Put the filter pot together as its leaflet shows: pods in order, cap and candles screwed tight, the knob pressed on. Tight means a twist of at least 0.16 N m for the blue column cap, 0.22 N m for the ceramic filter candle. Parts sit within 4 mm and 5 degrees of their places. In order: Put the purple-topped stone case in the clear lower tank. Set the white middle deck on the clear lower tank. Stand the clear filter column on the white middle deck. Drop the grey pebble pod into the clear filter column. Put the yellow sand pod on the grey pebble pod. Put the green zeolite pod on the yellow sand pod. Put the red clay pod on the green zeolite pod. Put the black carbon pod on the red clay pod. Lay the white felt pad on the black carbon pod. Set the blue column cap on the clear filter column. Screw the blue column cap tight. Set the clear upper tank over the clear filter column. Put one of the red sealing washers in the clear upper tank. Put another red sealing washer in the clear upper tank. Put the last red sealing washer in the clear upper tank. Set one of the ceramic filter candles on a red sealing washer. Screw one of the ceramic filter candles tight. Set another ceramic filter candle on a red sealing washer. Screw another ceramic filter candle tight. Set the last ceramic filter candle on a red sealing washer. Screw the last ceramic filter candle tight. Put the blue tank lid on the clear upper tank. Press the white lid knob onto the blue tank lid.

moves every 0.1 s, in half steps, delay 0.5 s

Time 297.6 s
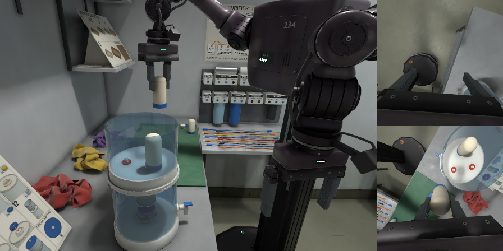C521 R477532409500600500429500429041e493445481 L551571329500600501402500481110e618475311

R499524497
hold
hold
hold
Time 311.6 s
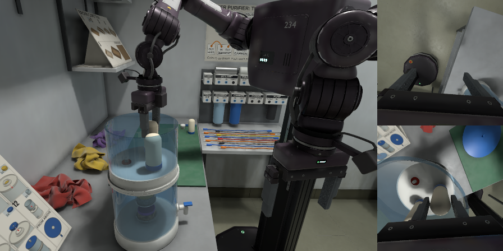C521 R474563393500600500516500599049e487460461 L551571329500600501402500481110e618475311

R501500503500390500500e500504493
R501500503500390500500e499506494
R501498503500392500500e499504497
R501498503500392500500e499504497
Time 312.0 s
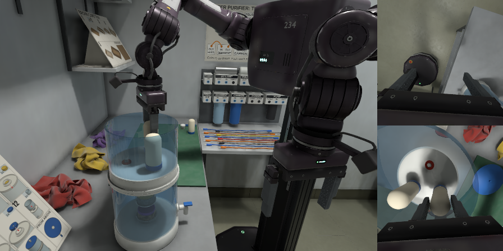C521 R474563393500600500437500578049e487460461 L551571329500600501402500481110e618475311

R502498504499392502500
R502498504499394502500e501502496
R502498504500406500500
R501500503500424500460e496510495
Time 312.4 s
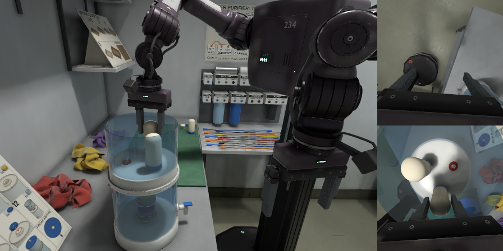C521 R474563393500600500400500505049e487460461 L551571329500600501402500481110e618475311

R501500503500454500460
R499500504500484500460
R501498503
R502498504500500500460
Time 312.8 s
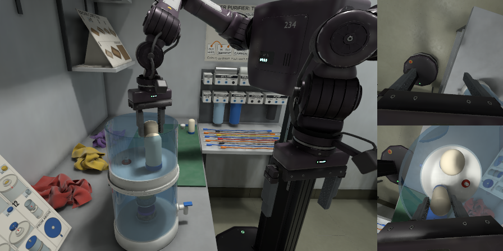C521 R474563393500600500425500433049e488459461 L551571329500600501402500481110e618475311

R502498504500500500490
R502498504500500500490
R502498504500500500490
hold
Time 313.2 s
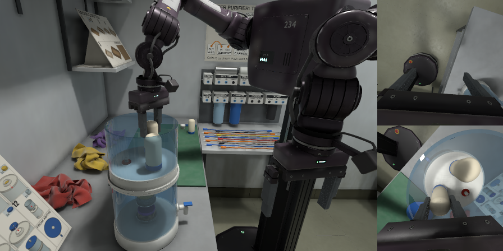C521 R473563393500600500441499419041e487460461 L551571329500600501402500481110e618475311

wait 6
R503496502
hold
hold
hold
R502498504500534500500
R502500504500568500500
R501500503500588500500
R501502503500602500500
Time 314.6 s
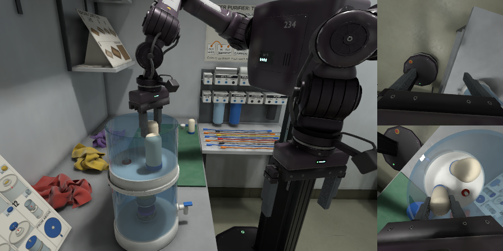C521 R474563393500600500441500420041e487460461 L551571329500600501402500481110e618475311

R501502503498608499500
R501502503498608499500
R501502503498608499500
R501502503498610499500e496516499
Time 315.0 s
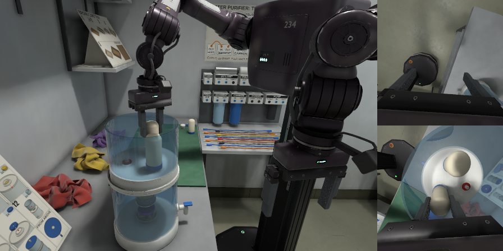C521 R474563393500600500412500452041e485463462 L551571329500600501402500481110e618475311

R501502503498610499500e499506497
R501502503498608499500e499504497
R499502502498608499500e498506499
R499502502497610501500e499504502
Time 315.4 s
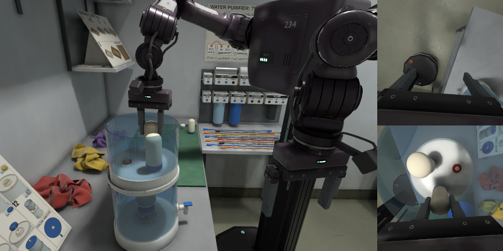C521 R474564393500600500405500532041e483470463 L551571329500600501402500481110e618475311

R498502503497610501500e498508499
R498502503497610501500e499504497
R499502504497610501500e498506499
R499502504497608501500e500500500
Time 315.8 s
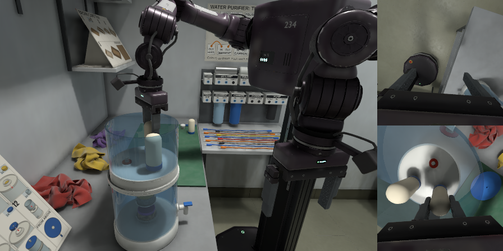C521 R474564393500600500460500592041e483470463 L551571329500600501402500481110e618475311

R499502504497608501500e499504497
R499502504499608502500e501502496
R499502504499610502500e499504497
R499502504499610502500e501498498
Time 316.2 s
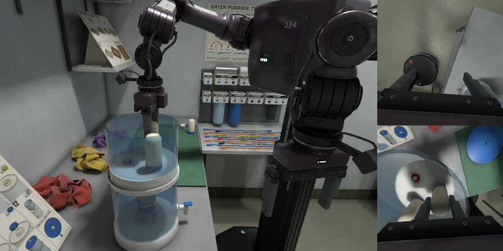C521 R474564393500600500542500591041e482471463 L551571329500600501402500481110e618475311

R499500504499610502500
R499500504499606502500e501502496
R499498504499594502500
R499496504499578502514e499506497
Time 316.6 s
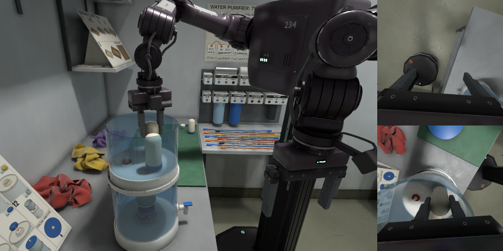C521 R474564393500600500595500530041e482471463 L551571329500600501402500481110e618475311

R501496503499546502508
hold
hold
hold
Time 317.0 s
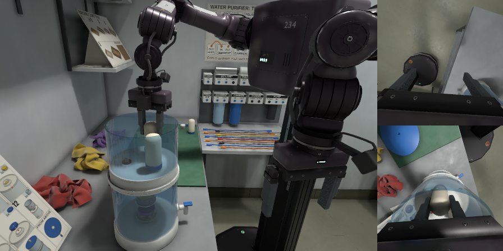C521 R474564393500600500589499454041e482471464 L551571329500600501402500481110e618475311

hold
R501500503500494500500
R501500503500468500500
R501500503500436500500
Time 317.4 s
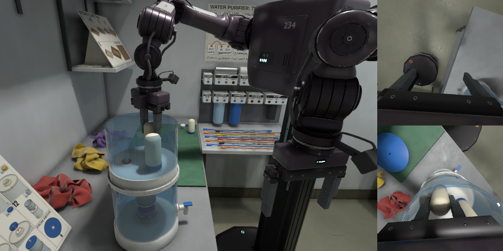C521 R474564393500600500578500437052e482472464 L551571329500600501402500481110e618475311

R502498504500412500500
R502498504500398500500e511474488
R502500504499392502500
R501498503499392502500
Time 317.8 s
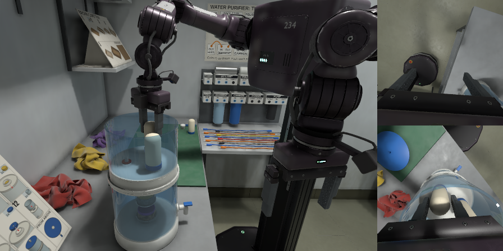C521 R474564393500600500584500445049e482471464 L551571329500600501402500481110e618475311

R501498503500392500500e515474486
R501498503500392500500
R502498504499390502500
R502498504499390502500e506492492
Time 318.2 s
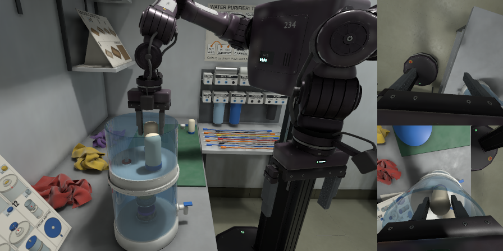C521 R474564393500600500599500516049e484466463 L551571329500600501402500481110e618475311

R502498504500392500500e499506494
R499500504502392501500
R501500503500390500500e503500492
R501498503500390500500e498506496
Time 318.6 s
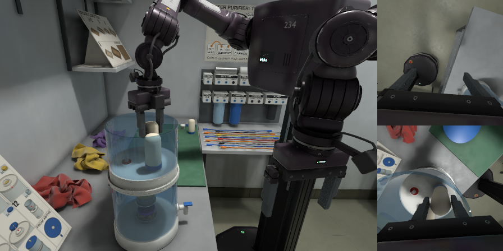C521 R474564393500600499554500584049e487460461 L551571329500600501402500481110e618475311

R502500504499392502500e497506501
R501498503499392502500e499504497
R501498503500392500500e501504496
R501498503500390500500e503500492
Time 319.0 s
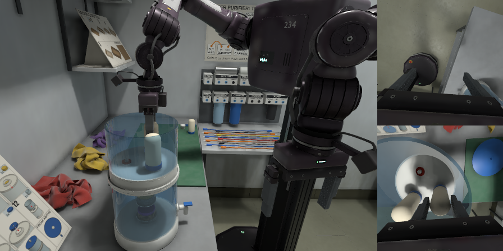C521 R474564393500600500474500597049e487460460 L551571329500600501402500481110e618475311

R502500504500390500500e501502496
R502500504500392500500e498506496
R502500504500392500500e499504494
R501498503500394500500e499506494
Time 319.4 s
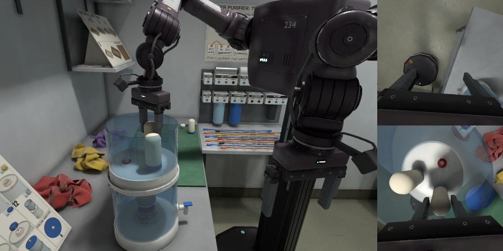C521 R474564393500600500411500546049e487460461 L551571329500600501402500481110e618475311

R501498503500404500500
R501498503500424500460e504496493
R501498503499456502460
R502500504500484500460
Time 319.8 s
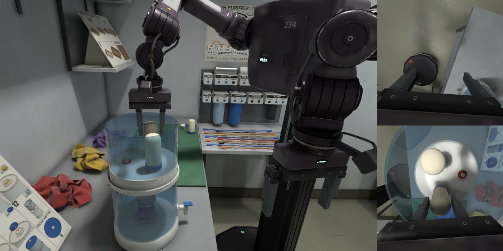C521 R474564393500600500406500465049e487460461 L551571329500600501402500481110e618475311

hold
R501498503500500500460
hold
hold
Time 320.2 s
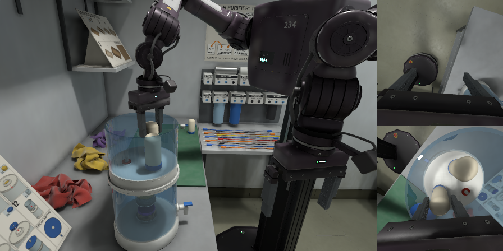C521 R474564393500600500439500420049e488459460 L551571329500600501402500481110e618475311

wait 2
R501500503500534500500
R501500503500570500500
R501502503500590500500
R501504503500602500500
R501504503500610500500
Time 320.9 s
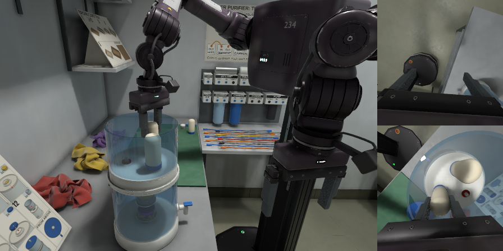C521 R474564393500600500441500419041e488459460 L551571329500600501402500481110e618475311

R502504504500610500500
R502504504500610500500
R502504504498610499500
R502504504498610499500e496514499
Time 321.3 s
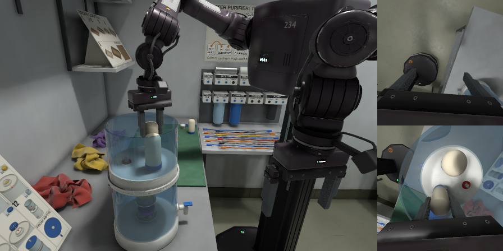C521 R474564393500600500408500462041e485464462 L551571329500600501402500481110e618475311

R502504504500610500500e499504497
R502504504500612500500e501500498
R502504504498612499500
R503508502499610502500e499506497
